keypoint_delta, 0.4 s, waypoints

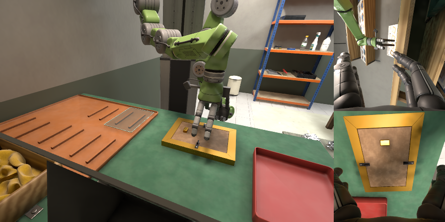R 141 275 466, 0 100 0, 39 0 92, 126, tips 18 -100 127, 18 102 129, -18 102 129, -18 -102 129. L 264 349 687, -48 -34 -81, -17 94 -30, 91, tips 18 15 152, 18 -92 138, -18 -87 141, -18 16 152. Base. Camera 340, 1 45 90, 100 -2 0

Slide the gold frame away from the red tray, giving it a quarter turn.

R490541496500500500497500502t500500500i500500500m500500500r500500500 L500500500501496501499504499t500499500i500499500m500498499r500501500 B500500500
